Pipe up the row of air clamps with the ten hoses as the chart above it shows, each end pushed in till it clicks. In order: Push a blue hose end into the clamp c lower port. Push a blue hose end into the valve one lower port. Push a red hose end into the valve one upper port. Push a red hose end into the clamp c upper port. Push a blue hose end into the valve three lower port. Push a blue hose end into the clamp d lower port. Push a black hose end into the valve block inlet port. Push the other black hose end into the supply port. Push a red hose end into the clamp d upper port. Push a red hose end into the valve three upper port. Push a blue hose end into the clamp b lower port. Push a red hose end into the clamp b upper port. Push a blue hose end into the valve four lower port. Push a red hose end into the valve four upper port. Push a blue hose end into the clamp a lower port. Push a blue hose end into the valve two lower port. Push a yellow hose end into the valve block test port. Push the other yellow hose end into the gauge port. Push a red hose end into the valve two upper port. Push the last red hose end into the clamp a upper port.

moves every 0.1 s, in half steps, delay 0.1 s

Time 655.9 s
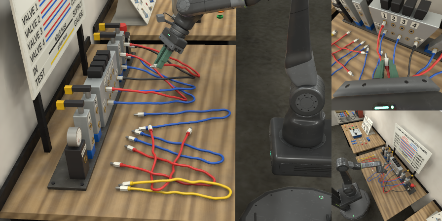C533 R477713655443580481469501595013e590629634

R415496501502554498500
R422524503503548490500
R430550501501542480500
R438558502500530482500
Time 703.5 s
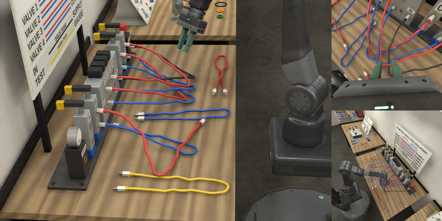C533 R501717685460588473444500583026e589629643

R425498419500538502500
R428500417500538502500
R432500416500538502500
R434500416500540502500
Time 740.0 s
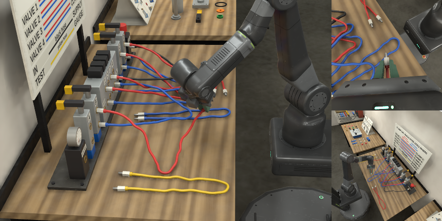C533 R522741626526586545587500450014e576633614

R490464544502462500500
R485458554504454499500
R480454561506450499500
R476452558506446499500
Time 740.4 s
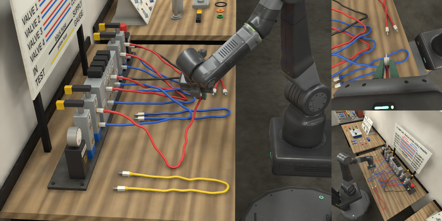C533 R518732637511584553598500480014e585630619

R473454554504444501500
R467456551504444501500
R458460550506446501500
R450462549506446501500
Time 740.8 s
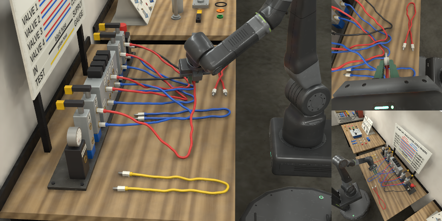C533 R510723648488582555598500521014e595628625

R442464546504446503500
R433466539504444503500
R424470533504444503500
R415474530504444503500
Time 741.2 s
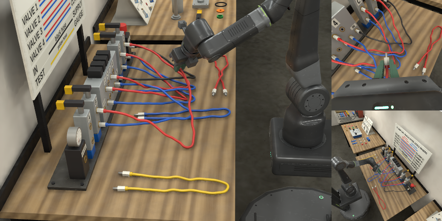C533 R496716656465580548581500558014e598627628

R409476528503446506500
R409480528503446506500
R411486528503444504500
R413494528500444500500
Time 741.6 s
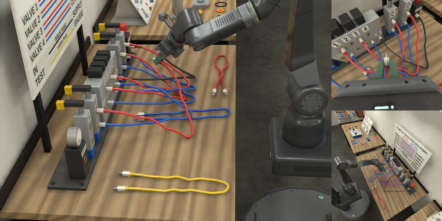C533 R477712662447578532551500586014e591628630

R418516523495448495500
R427548514494452485500
R434562507495460480500
R438550504496474484500
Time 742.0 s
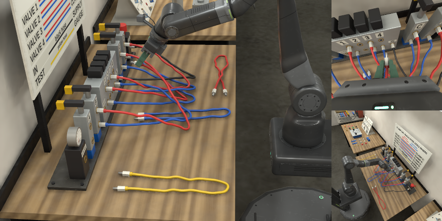C533 R461720666447584510519500598013e573633634

R450530503499486492500
R466514503
R482504502500498500500
R492500501
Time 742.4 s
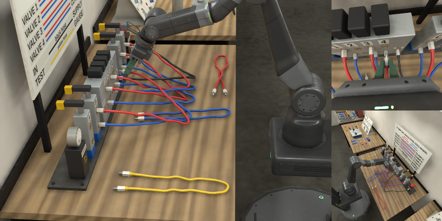C533 R452725666450586506513500599013e563638636

hold
hold
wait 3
R498496500499498496500
R496494499499498494500
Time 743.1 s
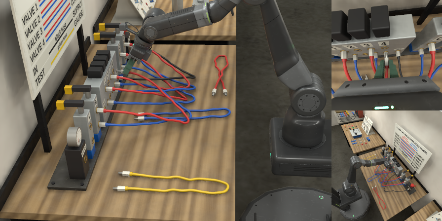C533 R452725666450586506512500599013e562638636

R494494499499500492500
R494494499501500490500
R496496499501500492500
R496496499499500494500
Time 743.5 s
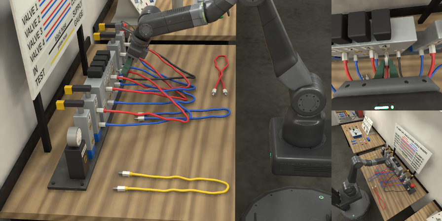C533 R450724666456589506512499599013e559640636

R494498499
R492500501
R490500501
R488498502
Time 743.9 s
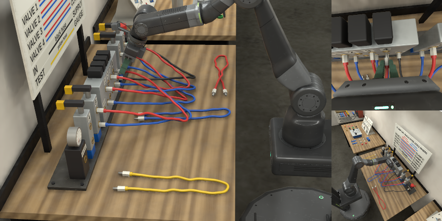C533 R448724666457590506512500599013e557641636

R492500501
hold
hold
R494500503
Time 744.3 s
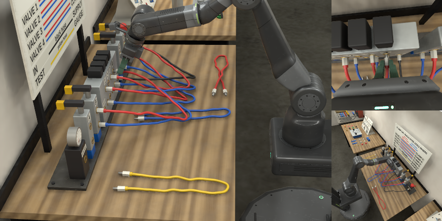C533 R447724666457590505512500599013e556641637

R488500504
R482500504
R480500503
R478500503
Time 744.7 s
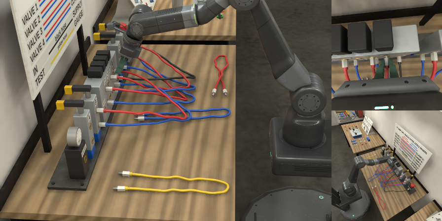C533 R445724667458591505512500599013e553643637

R480500503
R482498502
hold
hold
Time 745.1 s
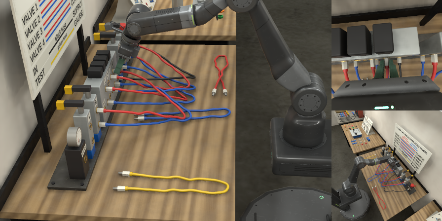C533 R444724667460591505512500599013e552644637

hold
R494498501
R504498497
R506496497
R504496497500500502514
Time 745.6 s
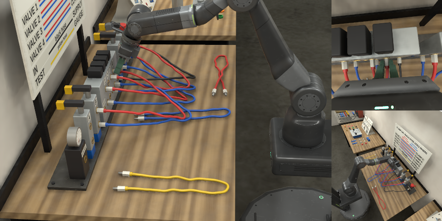C533 R444724667458590506512500599013e554643637

R504496497500500500512
hold
hold
R504496499
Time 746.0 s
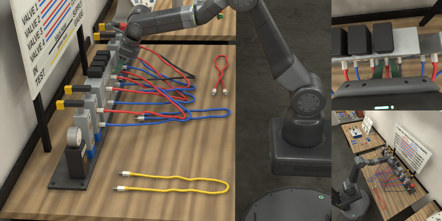C533 R444724666458590506512500599025e554643637

R506488499
R512476498
R524462497
R537456493500500500503
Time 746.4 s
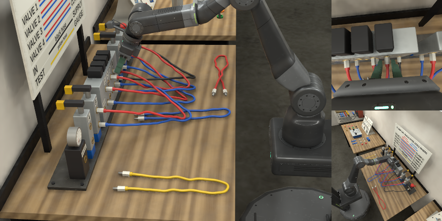C533 R446721666458590506512500599025e557641636

R562470480500500498500
R582492465499500496500
R595502457499500494496
R601506454499500492500
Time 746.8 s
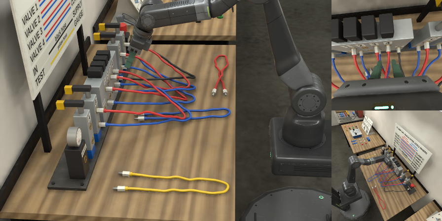C533 R460716661459591505512500599028e572634633

R605504456499500492500
R607502453499500492506
R605502458499500492500
R602502462499500492500
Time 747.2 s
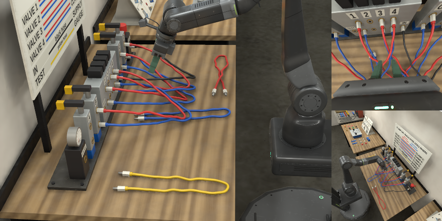C533 R482717652464593505512499599024e590628630

R600502462499500492500
R598500461497500492500
R596500461497500492500
R594504461499500494500
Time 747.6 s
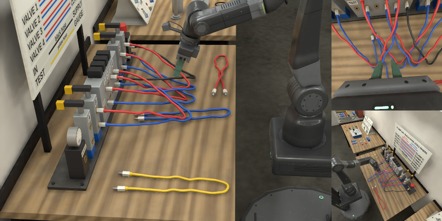C533 R503718644468595504513500599024e609626630

R592516461499500494500
R588532462499498492500
R578548463499498492500
R566558469499500494500
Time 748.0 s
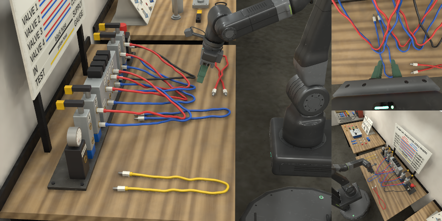C533 R523722636472596504512499599024e624627632

R552558479
R537554487497500496500
R523540493
R514526496
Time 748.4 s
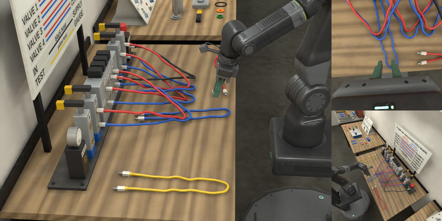C533 R533734632475597503512500599024e625628634

R508512497
hold
R500500500
R500500500
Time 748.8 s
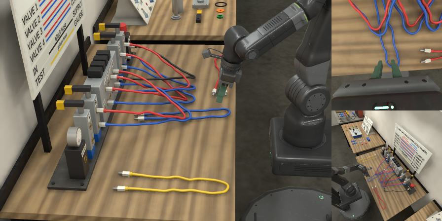C533 R534737631475597503512500599024e625627634

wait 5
R498502500
hold
hold
hold
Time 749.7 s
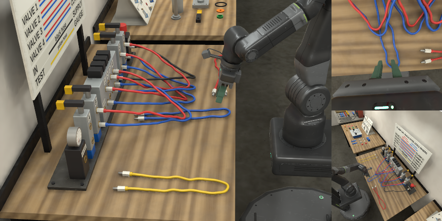C533 R534737631475597503512500599024e624627634

R500512500500498500503
R500528498500496500500
R498546498500496500500
R496556501500494500495
R498554500
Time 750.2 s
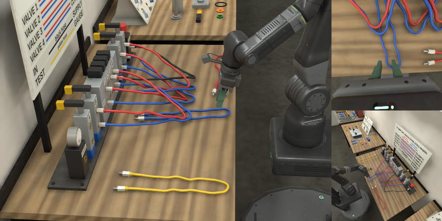C533 R534744631475597502509500600027e616627631

R500544500
R502532500500498500505
R502524500
R502512500
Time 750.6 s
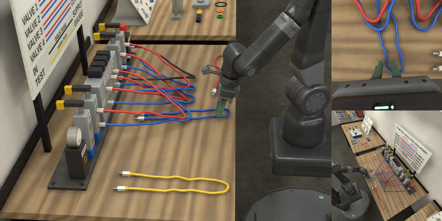C533 R534753631475597502507500600022e608626629

hold
hold
R500500500500500500478
hold
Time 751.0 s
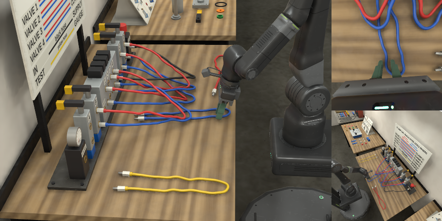C533 R534754631475597502507500600022e607627629

hold
hold
hold
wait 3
R500486500
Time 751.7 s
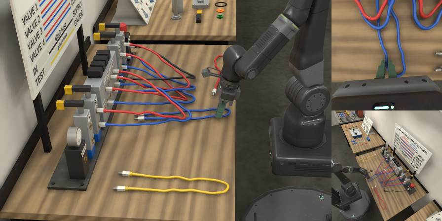C533 R534754631475597502507500600007e607627629

R500472500500502500500
R503454494500504498500
R506440487499508494500
R509428477498514488500
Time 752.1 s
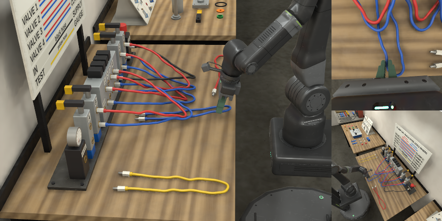C533 R534747630476597502509500600007e614627631

R510424466498518484500
R512426454498522484500
R513428444496526484500
R506430437496530488500
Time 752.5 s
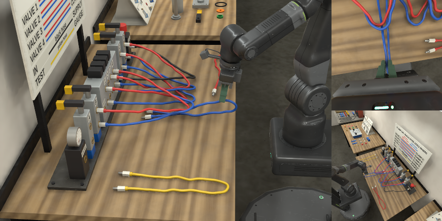C533 R537729620488599504526499596007e624627636

R499434434497532492500
R495438430497534494500
R495444430498536498500
R495446430498538500500
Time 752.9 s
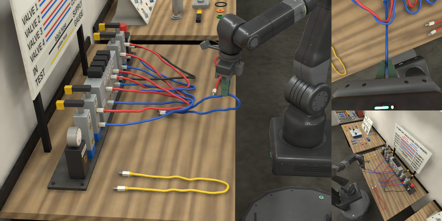C533 R537716606493600505550499587007e621627637

R495448430498538500500
R494452428500538500500
R494460426500538500500
R490474425498540500500
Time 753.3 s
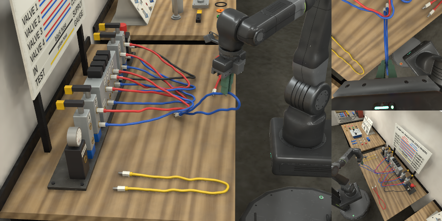C533 R536705590494600507572499569007e615627634

R486492425498544500500
R482512426500546500500
R480530426500544500500
R478540428498544500500
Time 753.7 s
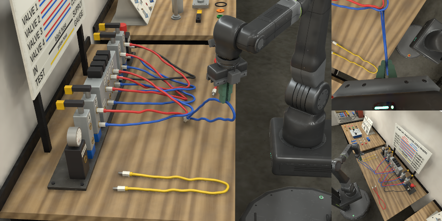C533 R533706576497600508589499545007e608627627

R476544431498544500500
R477546433498542500500
R479552432500536500500
R480560440500530500500
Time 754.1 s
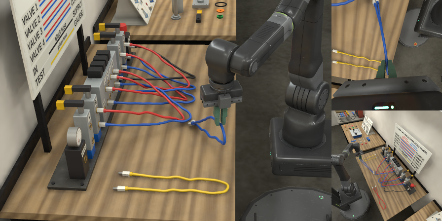C533 R528717559500600509599499512007e595629610

R479568446498524502500
R480574454498520502500
R479574461498516500500
R477572465498512500500
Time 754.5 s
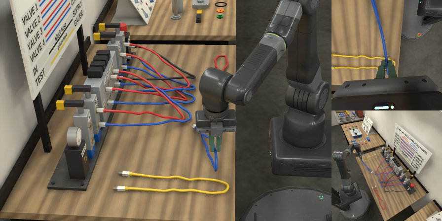C533 R523733548501600508600499497007e585635597

R477570467500512500500
R482568472500510500500
R489562479498506500500
R497546490
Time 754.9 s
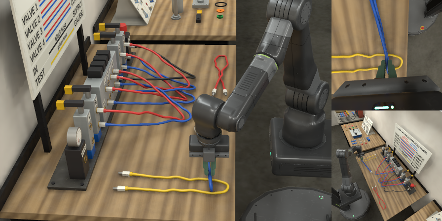C533 R519748542501600508599499489007e578641587

R502534498
R504520501500500500500
hold
hold
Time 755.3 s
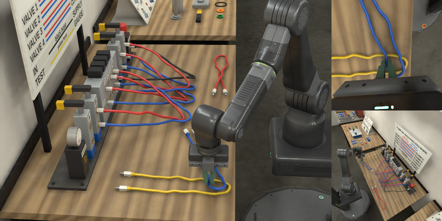C533 R519752541501600508599500489007e577642585

R502500502500500500500
hold
R503494504
R503484504
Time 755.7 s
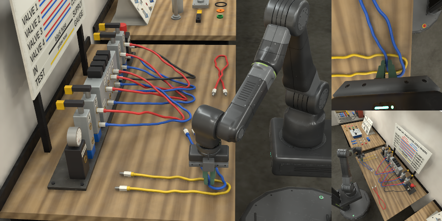C533 R519752541501600508599500489007e577642585

R503470504500502500500
R504454503500506500500
R508440503500512500500
R512428502500520500500
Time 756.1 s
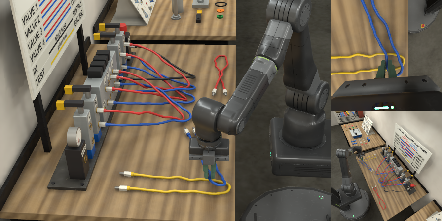C533 R520745541502600508599500486007e579640588

R518426502500528500500
R524428499500534500500
R522458495500532500500
R513512490500524500500
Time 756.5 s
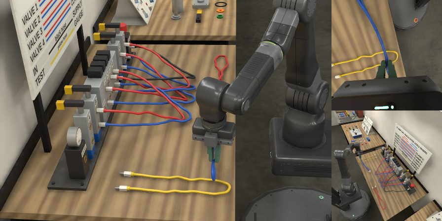C533 R524730541503600507593500463007e585636594

R505556489500514500500
R503574492
R504570497
R502562498
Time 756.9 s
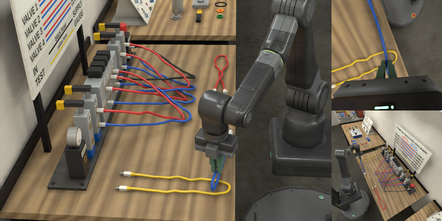C533 R525744539503600507590500457007e581639589

R500550500
R500538502
R500524502
R500514502
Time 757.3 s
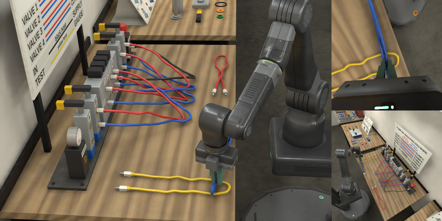C533 R525751538503600507590500457007e579641586

hold
hold
R500508502502500498515
hold
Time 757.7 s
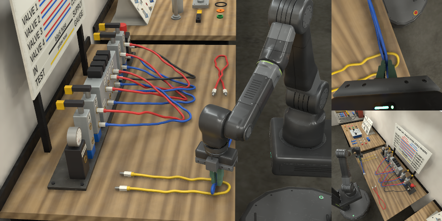C533 R525751538503600507590500457007e579641585

hold
hold
R500500502
R500490502
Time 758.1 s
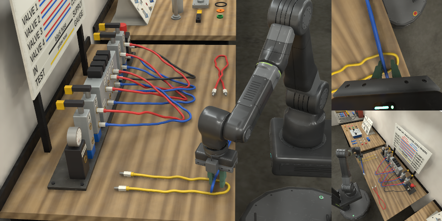C533 R525752538504600507590500457022e579641585

R500476502
R501458506
R502444512500498500505
R506442542504494497500
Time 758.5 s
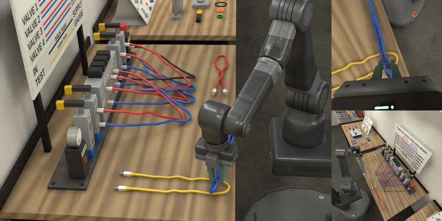C533 R525744539504600508591500458022e581639589

R512448573510488497500
R515458593514486496500
R516466601515484494500
R514472605515484494500
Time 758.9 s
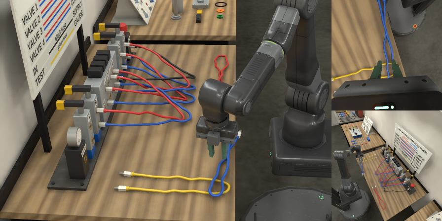C533 R527735557506598516594500467027e586634599

R514476605515482494500
R514478605518482496500
R512478605518482496500
R512476603516484496500
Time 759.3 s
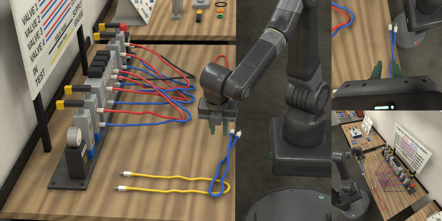C533 R530730579506596528598500479027e592630610

R509478596516484498500
R507482582514486498500
R507488566512490498500
R506490548508492499500
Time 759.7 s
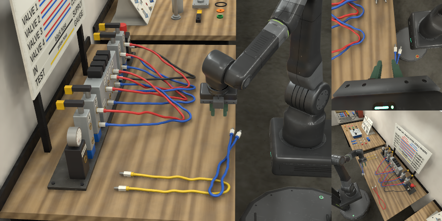C533 R531726597504593537599500489027e597628617

R506492531
R504494518502498500500
R501498508
R500500502502500500500
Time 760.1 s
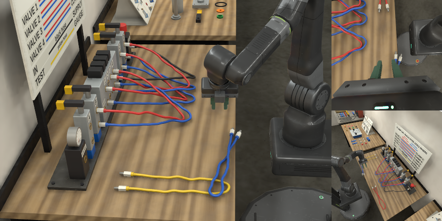C533 R532725601504592539600500491027e599628619

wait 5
R502500502
hold
hold
hold
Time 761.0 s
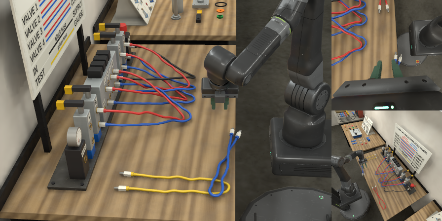C533 R532725601504592540600500491027e599628619

R507506505502502500503
R515516508504504499500
R525526509506508499500
R533532508508512499496
R537536507510512499500
